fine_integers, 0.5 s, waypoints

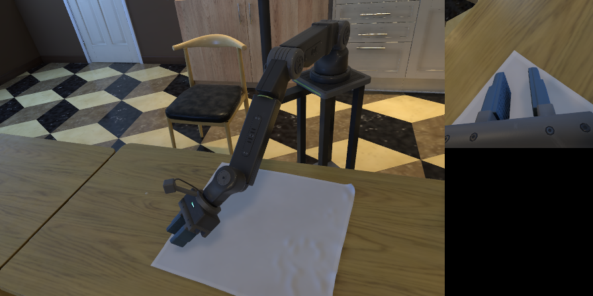R 300 -671 818, -5 -81 -59, -100 5 0, 26. Camera 837 -701 1415, -77 25 -58, 40 90 -14
29997,-67085,81807,16057,-16898,8116,2648

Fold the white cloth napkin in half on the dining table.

29732,-71519,78913,17491,-15189,9478,2648
